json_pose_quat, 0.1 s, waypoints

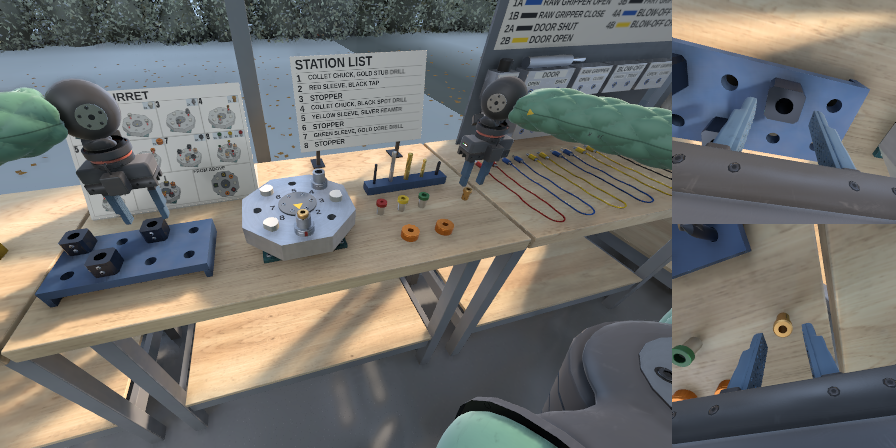R 565 -635 62, 0 0 -100, -22 -97 0, 39. L 698 134 102, 0 0 -100, -16 -99 0, 58. Base. Camera 136 -38 458, 69 -31 -65, -41 -91 0
{"right": {"position": [0.565, -0.635, 0.062], "rotation": [0.002, -0.994, 0.113, -0.002], "gripper": 0.039}, "left": {"position": [0.698, 0.134, 0.102], "rotation": [0.002, 0.997, -0.080, -0.001], "gripper": 0.058}, "base": [0.000, 0.000, 0.000]}

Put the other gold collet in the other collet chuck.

{"right": {"position": [0.565, -0.635, 0.047], "rotation": [0.000, -0.994, 0.114, -0.001]}}
